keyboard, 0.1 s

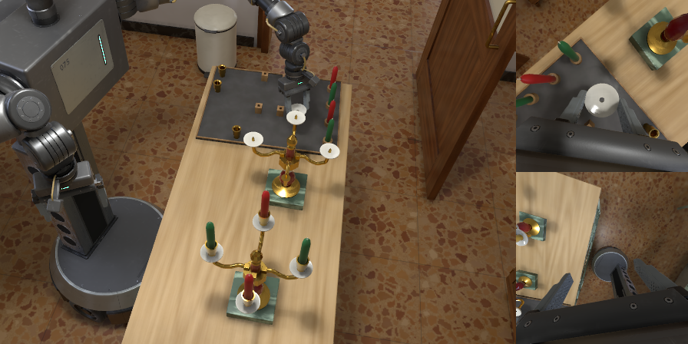R -363 960 630, 0 100 0, -94 0 -34, 110. L 178 1235 1224, 13 96 -24, -88 0 -47, 56. Base. Camera 2200, 3 79 61, 100 -4 0

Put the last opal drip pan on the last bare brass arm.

L> r21 s8 x12
